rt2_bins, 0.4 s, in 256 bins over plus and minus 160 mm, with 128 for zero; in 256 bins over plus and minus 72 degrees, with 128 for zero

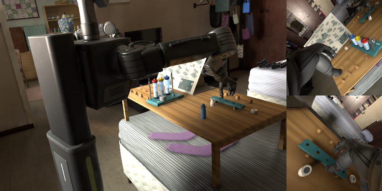R 646 -224 274, 0 -1 -100, 97 -24 0, 50, tips 13 8 105, 20 71 105, 5 71 105, -9 34 56, -18 33 49. L 479 305 482, 1 0 -100, -91 42 -1, 44, tips 12 -11 105, 20 -67 105, 5 -67 105, -8 -34 55, -18 -33 50. Base. Camera -429 -802 698, 63 71 -31, 72 -68 -10

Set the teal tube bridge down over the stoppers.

0 127 129 110 128 128 128 98 128 128 128 128 128 128 128 128 128 128 128 128 128 128 128 128 128 128 128 128 128 117 128 128 128 128 128 128 128 128 128 128 128 128 128 128 128 128 128 128
